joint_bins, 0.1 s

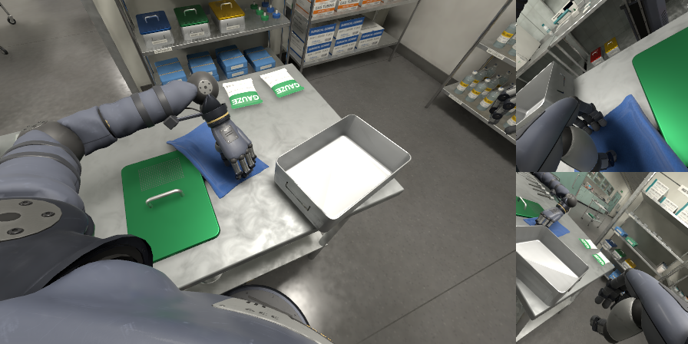R joints 80 57 -65 71 -57 75 121, 601 -302 221, 8 25 -97, 33 91 26, 18, tips 15 30 124, 21 63 126, 4 64 125, -13 64 121, -27 66 109. L joints 47 55 -55 100 104 -85 -81, 420 225 16, -1 -1 -100, 46 89 -1, 40, tips 15 -20 125, 21 -75 126, 4 -74 125, -13 -75 122, -27 -77 109. Torso joints 740. Camera 116 26 538, 51 21 -83, 38 -93 0

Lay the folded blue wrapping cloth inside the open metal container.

128 128 128 128 128 128 128 50 128 128 128 128 128 128 128 128 128 128 128 128 128 128 128 128 128 128 127 128 128 127 106 128 128 128 128 128 128 128 128 128 128 128 128 128 128 128 128
